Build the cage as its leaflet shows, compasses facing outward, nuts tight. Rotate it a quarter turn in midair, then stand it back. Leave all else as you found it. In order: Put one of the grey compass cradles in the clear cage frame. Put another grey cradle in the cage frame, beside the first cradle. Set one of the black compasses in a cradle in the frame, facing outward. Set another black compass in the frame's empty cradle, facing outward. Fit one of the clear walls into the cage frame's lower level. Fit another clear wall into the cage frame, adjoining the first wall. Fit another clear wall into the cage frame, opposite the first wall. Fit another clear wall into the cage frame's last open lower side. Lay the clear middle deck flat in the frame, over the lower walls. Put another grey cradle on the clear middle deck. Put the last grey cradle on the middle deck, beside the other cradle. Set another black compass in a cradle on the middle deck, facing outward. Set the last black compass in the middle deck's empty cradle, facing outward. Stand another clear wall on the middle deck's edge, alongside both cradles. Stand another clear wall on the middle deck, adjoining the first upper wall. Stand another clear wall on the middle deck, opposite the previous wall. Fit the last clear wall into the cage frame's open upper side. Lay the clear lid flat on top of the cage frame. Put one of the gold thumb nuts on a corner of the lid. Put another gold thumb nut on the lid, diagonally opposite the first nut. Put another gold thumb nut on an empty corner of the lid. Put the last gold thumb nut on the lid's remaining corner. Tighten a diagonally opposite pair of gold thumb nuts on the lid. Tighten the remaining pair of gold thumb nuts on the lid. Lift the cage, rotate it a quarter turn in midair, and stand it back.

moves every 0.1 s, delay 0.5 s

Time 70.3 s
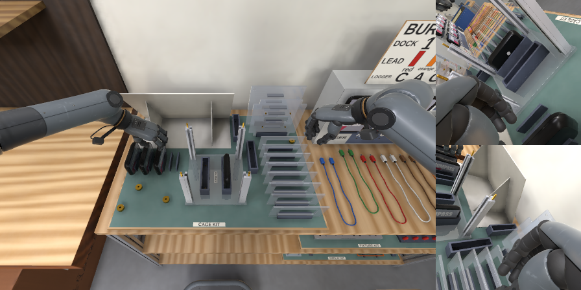C551 R572611345501600499436501577012t517532624i525561625m506561625r486562621e622574246 L440641366500598521400499507033t517478623i526428625m506428625r485428621e387556286 E499552

L501519500
L501524500
L500524501
L500523500
L500518499
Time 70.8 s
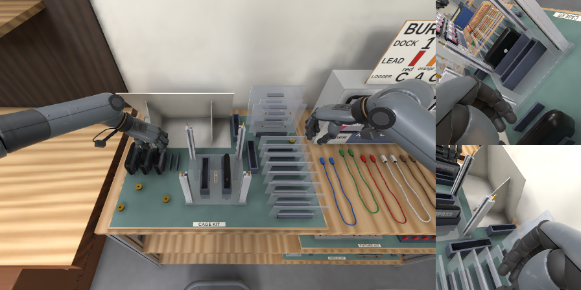C551 R572611345501600499436501577012t517532624i525561625m506561625r486562621e622574247 L440643366500598522400498508033t517478623i526428625m506428625r485428621e388557287 E499552

L500511499
hold
hold
Lt500498500i500503500m500503500r500504500
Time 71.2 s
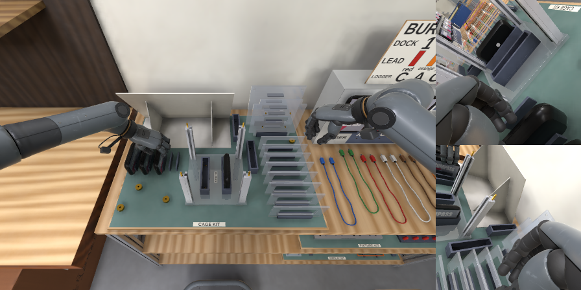C551 R572611345501600499436501577012t517532624i525561625m506561625r486562621e622574247 L440653366500598521400498507033t517478623i526428625m506428625r485428621e391563288 E499552

Lt500496500i499506500m500505500r501506500
Lt500496500m500505500
Lt500496500i499506500m500505500r501506500
Lt500497500i499506500m500505500r501506500
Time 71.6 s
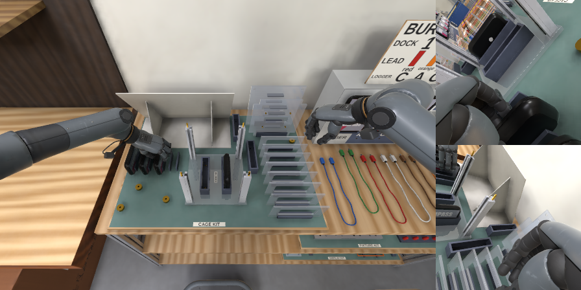C551 R572611345501600499436501577012t517532624i525561625m506561625r486562621e622574247 L440658366500598522400498507033t517478623i526428625m506428625r485428621e392566288 E499552

Lt500497500i499506500m500505500r501506500
Lt500497500i500501499m500505500r501506500
Lt499500500i500504499m500501500r500505500
Lt500492498i499508498m500502499r500503499
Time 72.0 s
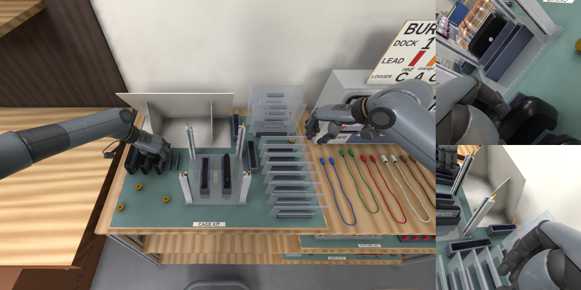C551 R572611345501600499436501577012t517532624i525561625m506561625r486562621e622574247 L440658366500598522400498507024t517474623i525434625m506433625r486434621e392566288 E499552

Lt501483495i499512497m500504498r500504498
Lt502477492i499514495m500505497r500504498
Lt502478493
Lt502478493i499515495m500506498
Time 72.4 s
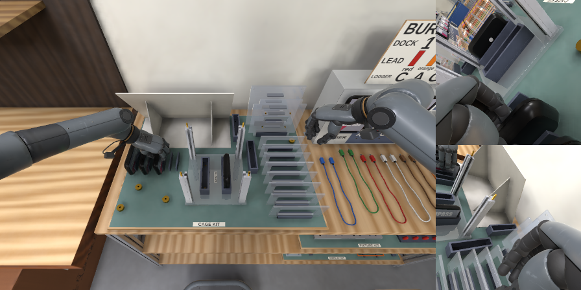C551 R572611345501600499436501577012t517532624i525561625m506561625r486562621e621574247 L440658366500598522400498507018t517472624i525437625m506438625r486440622e392566288 E499552

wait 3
L499489500e497490501
L500476500500498500500
L501467503500490500500
L503465504500482500500
L504464504500478500500
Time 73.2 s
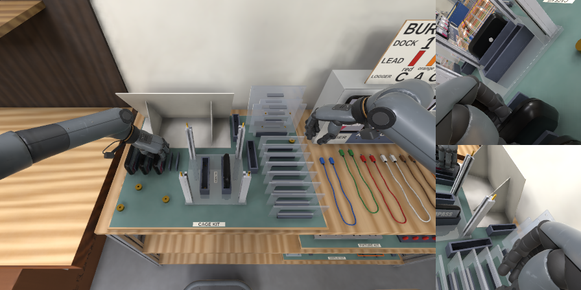C551 R572611345501600499436501577012t517532624i525561625m506561625r486562621e622574247 L440658366500598522400498507016t517471623i525438625m506439624r486441621e392566288 E499552

L505466505500476500500
L505469506500475500500e493469494
L505471506500475500500
L504471505500475500500
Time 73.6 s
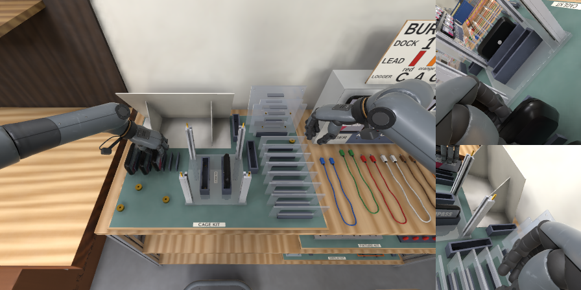C551 R572611345501600499436501577012t517532624i525561625m506561625r486562621e622574246 L440650366499598521400498501016t517471623i525439625m506439624r486441621e389560287 E499552

L505471505500475499500
L505470505500475499500
L504471506501474500500
L504471507501474500500
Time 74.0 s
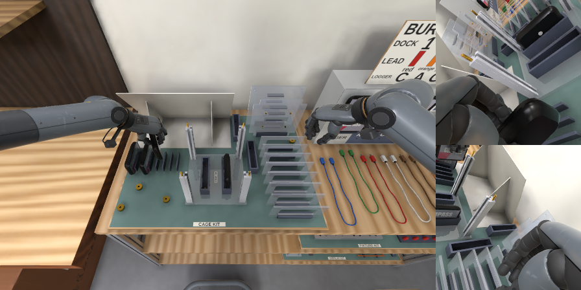C551 R572611345501600499436501577012t517532624i525561625m506561625r486562621e622574247 L442636369491598520406498467016t517471623i525439625m506439624r486441621e385548284 E499552

L505472506501475499500
L506474504501475500500
L507477503500475500500
L509479501500475500500e511496514
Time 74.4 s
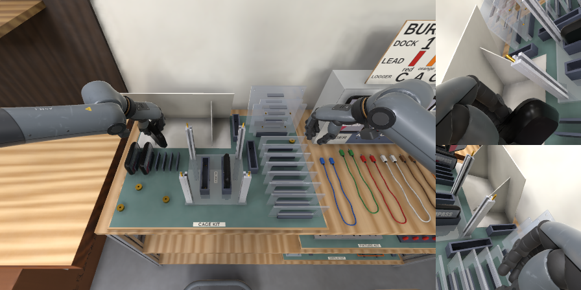C551 R572611345501600499436501577012t517532624i525561625m506561625r486562621e622574247 L444623371485598514424498435016t517471623i525439625m506439624r486441621e383542282 E499552

L511481500500475500500
L512485498500476500500t503477493
L513487497500476500500
L514490495500475501500
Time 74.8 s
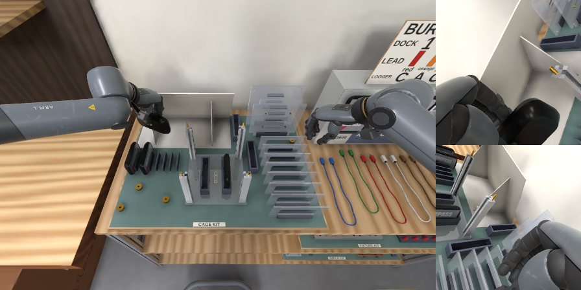C551 R572611345501600499436501577012t517532624i525561625m506561625r486562621e622574246 L445611373481598509455499411016t517471623i525439625m506439624r486441621e384542282 E499552

L516492493500475501500
L518495491499475500500e522501521
L519498490499475500500e524502521
L520500489500476501500e526505521
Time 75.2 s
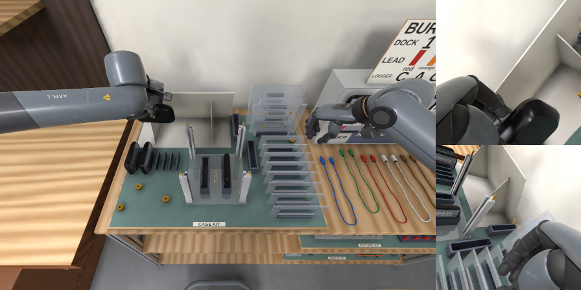C551 R572610345501600499436501577012t517532624i525561625m506561625r486562621e622573247 L449603372480598501491499400016t517471623i525439625m506439624r486441621e388541288 E499552

L522503488500476501500e528506520
L522504487499475500500e529504520
L522504486499475500500e530497516
Re500498501 L522503487500476500500e532487515
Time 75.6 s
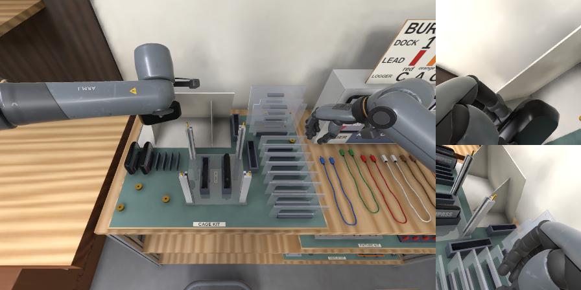C551 R572610345501600499436501577012t517532624i525561625m506561625r486562621e622573247 L456600369482598493528499404016t517471624i525438625m506439625r486441621e397542297 E499552

L521504486500476501500e532485513
L521503486499475500500e532486511
L521504486499475500500e532486509
L521508487500475500500e532486507
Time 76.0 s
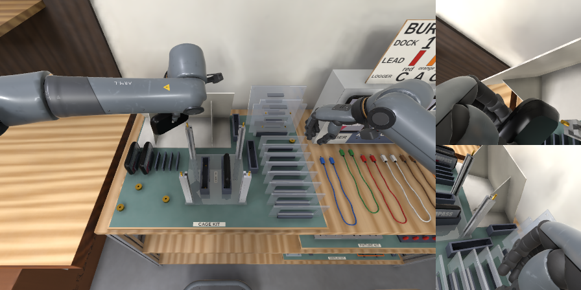C551 R572611345501600499436502577012t517532624i525561625m506561625r486562621e622574247 L465601364485598487562498421016t517471624i525438625m506439625r486441621e409544305 E499552

L521514487500476500500e533490506
L519526489500479500500e532494504
L515537491500483500500e533497503
L509544495500489500500e527506502
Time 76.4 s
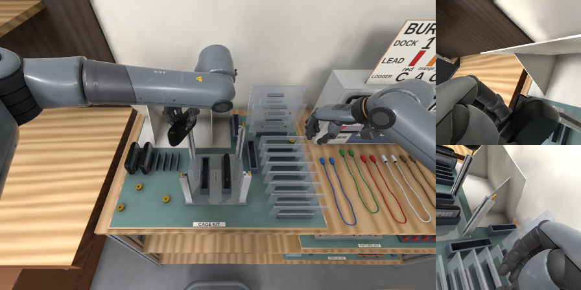C551 R572611345501600499436501577012t517532624i525561625m506561625r486562621e622573247 L475603358492598482586498450016t517471624i525438625m506439625r486441621e423539311 E499552

L504547498501495500500e517520502
L500547499e512526502
Re500500499 L499544500e510526500
L500535500e507522499
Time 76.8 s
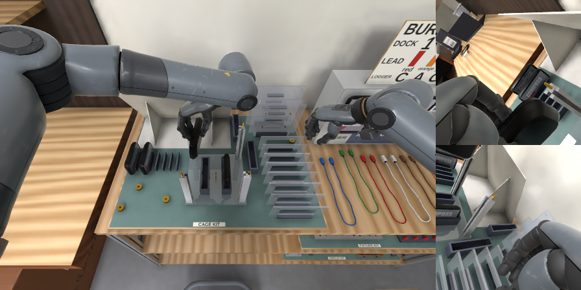C551 R572611345501600499436501577012t517532624i525561625m506561625r486562621e622573247 L484611352499598479599498483016t517471624i525438625m506439625r486441621e437535313 E499552

L500525499e505516499
L500512500
L500503500
hold
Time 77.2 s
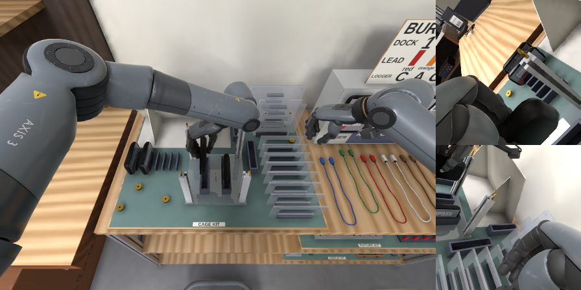C551 R572611345501600499436501577012t517532624i525561625m506561625r486562621e622573247 L487631350500598480600498494016t517471624i525438625m506439625r486441621e446542314 E499552

hold
L500499500
hold
L500502499500500498500
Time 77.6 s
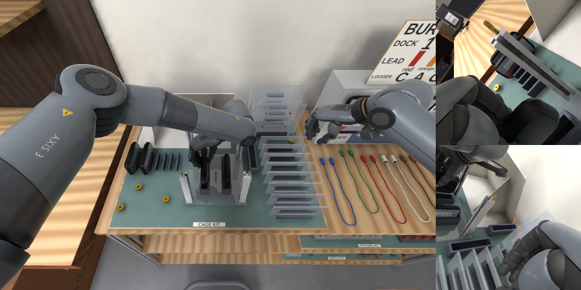C551 R572611345501600499436501577012t517532624i525561625m506561625r486562621e622574246 L487643351501598480600498494016t517471624i525438625m506439625r486441621e449549313 E499552

L499506498500501496500
L499509497500501496500
L499511498
L499513500500501499500
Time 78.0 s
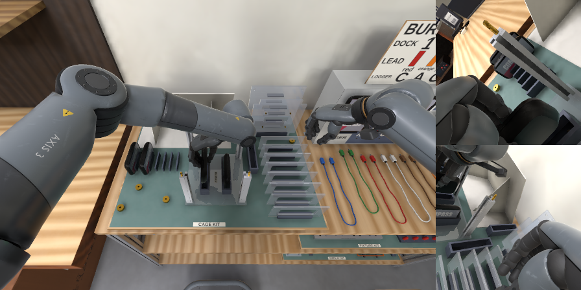C551 R572611345501600499436501577012t517532624i525561625m506561625r486562621e622574247 L487643351501598480600498493016t517471624i525438625m506439625r486441621e449549314 E499552

L500514500
L500514499
L500513499
L500509500
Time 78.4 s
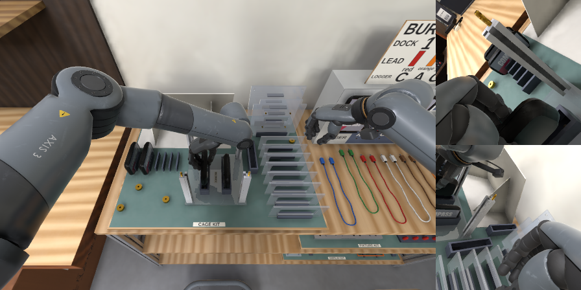C551 R572611345501600499436501577012t517532624i525561625m506561625r486562621e622574247 L487646350505598480600494493016t517471624i525438625m506439625r486441621e447550314 E499552

L500504500
hold
hold
hold
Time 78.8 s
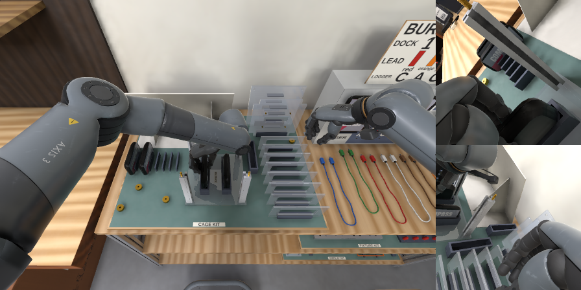C551 R572611345501600499436501577012t517532624i525561625m506561625r486562621e622574246 L487652350505598480599493492016t517471624i525438625m506439625r486441621e448554313 E499552

Lt501488497i499507498m500503499r500502499
Lt501500500i500501500m500501500r500501500
Lt500501500i500499500m500499500r500499500
Lt500501500i500498500m500498500r500498500
Lt500501500i500498500m500497500r500497500
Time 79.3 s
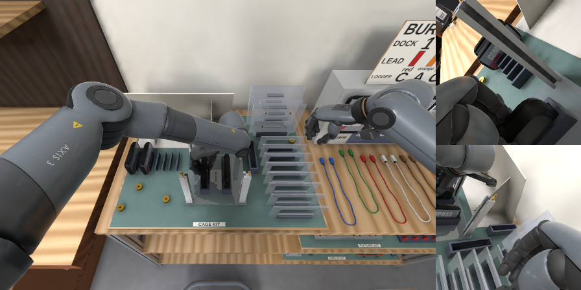C551 R572611345501600499436501577012t517532624i525561625m506561625r486562621e622574247 L487654350505598480599493492015t517471624i525438625m506439625r486441621e449556313 E499552

Lt500502500i500497500m500497500r500497500
Lt500507500i501491500m500491500r499491500
Lt500505500i501493499r499491500
Lt500502500m500495500r499492500
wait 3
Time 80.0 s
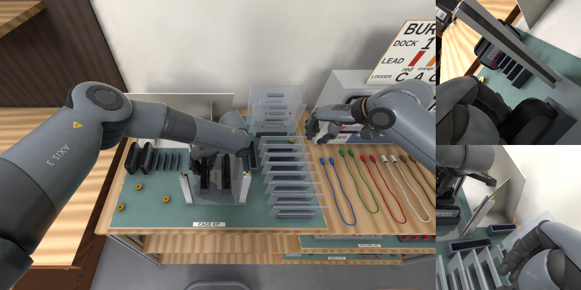C551 R572611345501600499436501577012t517532624i525561625m506561625r486562621e622574247 L487654350505598480599493492023t517475624i525434626m506435625r486437621e449556313 E499552

hold
hold
Lt499500500
hold
R499503503500502500500 L500494500
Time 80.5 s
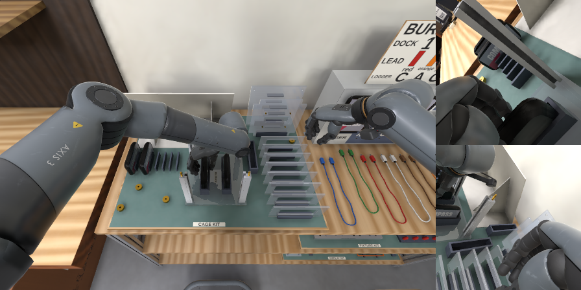C551 R572611345501600499436501577012t517532624i525561625m506561625r486562621e622574247 L487654350505598480599493492033t517478624i526428625m506429625r485428621e449556313 E499552

R497510511501505500500 L500484500
R495517520501509500500t500499500i500501500m500501500 L500471500e493478503
R494524527501513500500 L499460500e490471503
R492528533501516500500i500501500m500501500r500501500 L499453500500502500500e488468502
R491530536501517500500m500501500 L498450500499506499500e483466499
R491531536502517500500t500499500i500501500m500501500r500502500 L496451500499512499500e481466497
R491532536502518500500m500501500r500501500 L493458500500519498500e479467495
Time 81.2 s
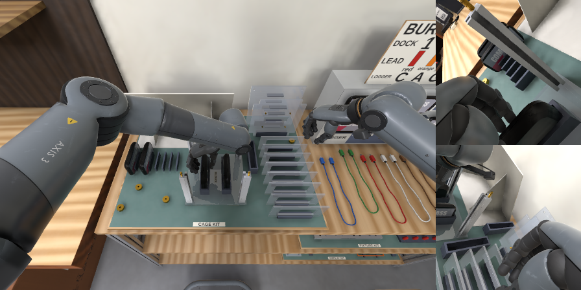C551 R571614349501600499441501580012t517532624i525561625m506561625r486562621e621575248 L487650350505598480599493492033t516478624i526428625m506429625r485428621e448554313 E499552

R491531535502517500500i500501500m500501500r500501500 L493465499501525498500e476471493
R491529533502516500500 L492472499501528498500e474475491
R493524527502514500500 L491477499500528497500
R494518520502510500500 L491479499500528497500
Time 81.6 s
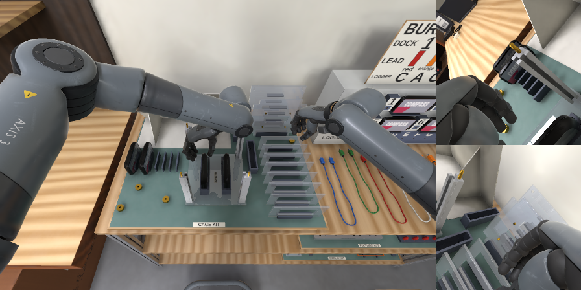C551 R568626363500600500461500592015t516531624i525562625m506562625r486563621e614584258 L487629350505598480599492485033t516478624i526428625m506429625r485428621e442540314 E499552

R497511512501506500500 L491479499501529497500
R499505505 L492478498501529497500
L491480498501528497500
L489483498501528497500e467488479
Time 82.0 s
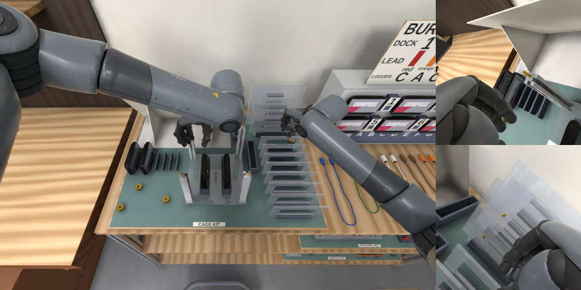C551 R565639378500600501484499599016t516530624i525563625m506564625r486564621e602593269 L483614350501598481585490449033t516478624i526428625m506429625r485428621e432527311 E499552

R500500499 L486487498501528497500e467492477
L484491499501529497500e466497475
L481495499500529497500
L479498498500529497500
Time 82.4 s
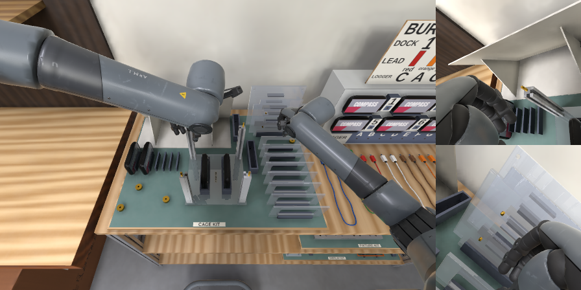C551 R564643383500600502492498600017t516530624i525563625m506564625r486564621e596596273 L479605349497599483555488417033t516478624i526428625m506429625r485428621e418520305 E499552

L477502498501528497500
L475506498501528496500
L473510499500529496500
L471514499501529497500
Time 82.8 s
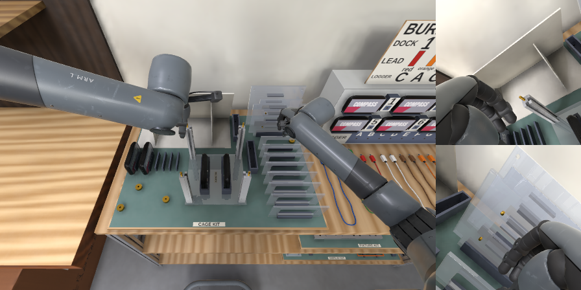C551 R564643383500600502492498600017t516530624i525563625m506564625r486564621e596596273 L473600349494599487514488402033t516478624i526428625m506429625r485428621e403517295 E499552

L469517499501528497500e487502478
L469518499500527497500
L470517499501526497500
L471517499501525498500
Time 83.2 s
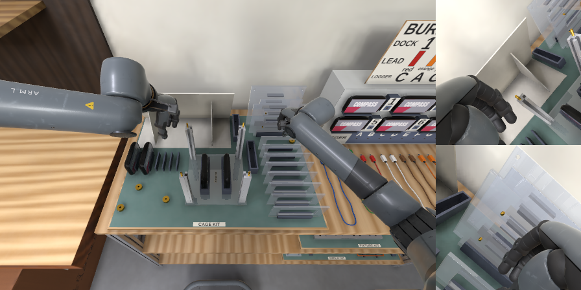C551 R564643383500600503492497600017t516530624i525563625m506564625r486564621e596596273 L463601349494599492470490405033t516478624i526428625m506429625r485428621e389520282 E499552

L471517499501525498500e495511497
L471518499501526498500
L469519498500526498500
L474516499500524498500
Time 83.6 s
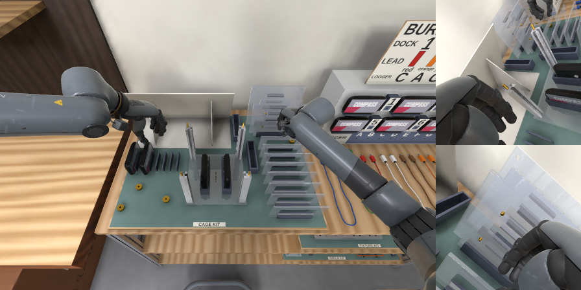C551 R564643383500600503492497600017t516530624i525563625m506564625r486564621e597596273 L449608349496600495434494425033t516478624i526428625m506429625r485428621e383521272 E499552

L479513499500521498500
L484510499500516498500
L489507499500510499500
L495503499500505500500
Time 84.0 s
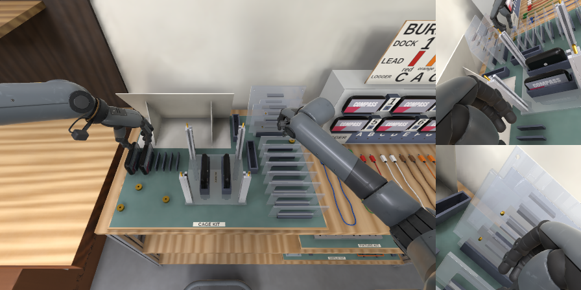C551 R564643383500600503492497600017t516530624i525563625m506564625r486564621e596596273 L436616349497600499411497454033t516478624i526428625m506429625r485428621e380525270 E499552

hold
hold
L500500500500500500500
hold
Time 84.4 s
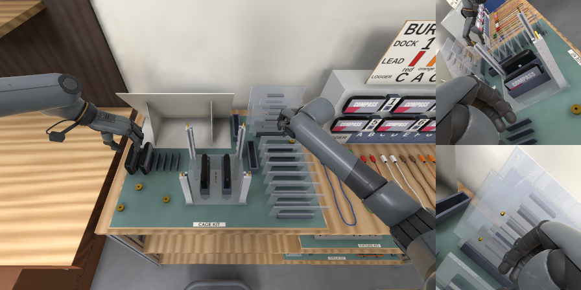C551 R564643383500600503492498600017t516530624i525563625m506564625r486564621e596596273 L428622348501600500402501480033t516478624i526428625m506429625r485428621e380531273 E499552

hold
R500507500
R499514501501500500500
R499518500
R500519500
R500518500
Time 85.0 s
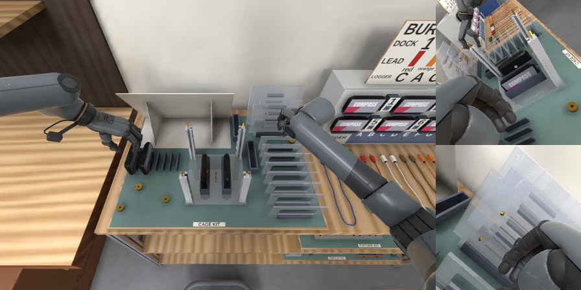C551 R564643383500600503492498600017t516530624i525563625m506564625r486564621e596596273 L427622348500600500401500483033t516478624i526428625m506429625r485428621e380532274 E499552

R500514500
R500508500
hold
hold
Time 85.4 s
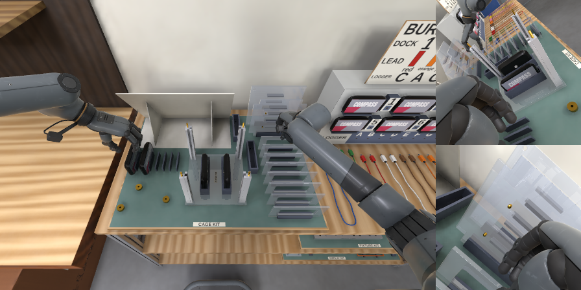C551 R563649383500600503492497600017t516530624i525563625m506564625r486564621e595598272 L427622348500600500401500483033t516478624i526428625m506429625r485428621e380532274 E499552

Rt500504500i500496500m500497500r500498500
Rt500506500i499493500m500495500r500495500
Rt500506500m500495500
Rt500506500i499493500m500495500r500495500
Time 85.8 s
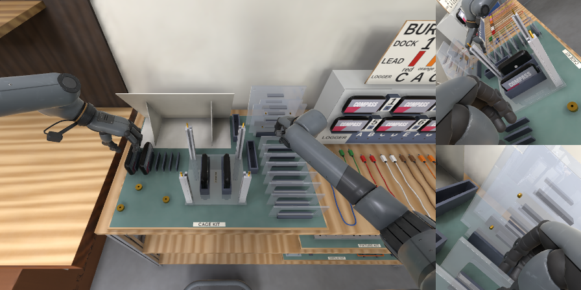C551 R563654383500600503492497600017t516530624i525563625m506564625r486564621e593599272 L427622348500600500401500483033t516478624i526428625m506429625r485428621e380532274 E499552

Rt500506500i499494499m500495500r500495500
Rt500500499i500498499m500495500r500495500
Rt501502499i500497499r500495500
Rt501511497i499492498m500499499r501493500
Rt502520494i499488496m500498498
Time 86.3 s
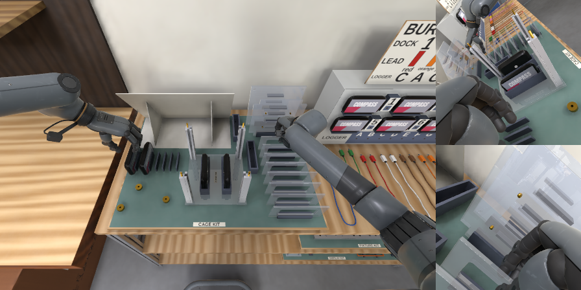C551 R563654383500600503492497600007t516535624i524558625m506559625r486560621e593599272 L427622348500600500401500483033t516478624i526428625m506429625r485428621e380532274 E499552

Rt503524491i499486494m500496497r500497499
Rr500495498
hold
hold
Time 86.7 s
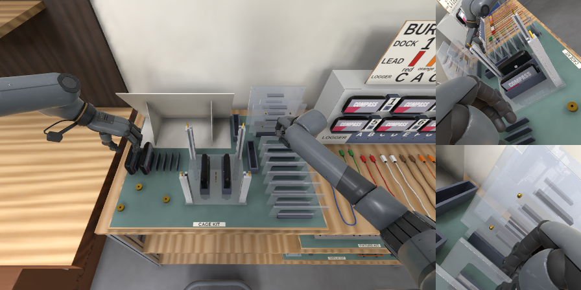C551 R563654383500600503492497600003t516535624i524556625m506554625r487554621e593599272 L427622348500600500401500483033t516478624i526428625m506429625r485428621e380532274 E499552

hold
hold
hold
R500488500
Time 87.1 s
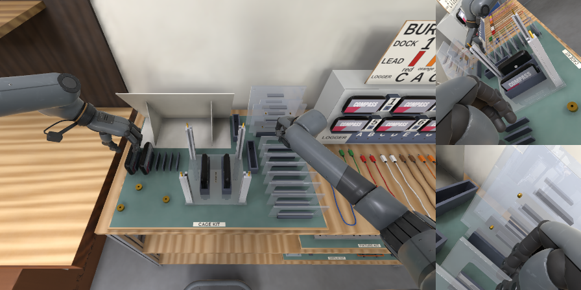C551 R563654383500600503492497600001t516537624i524555625m506554624r487552622e593599272 L427622348500600500401500483033t516478624i526428625m506429625r485428621e380532274 E499552

R501475500
R501461500r500494497
R500452499
R500445500
R499445500
R499445499
R497444499500499500500
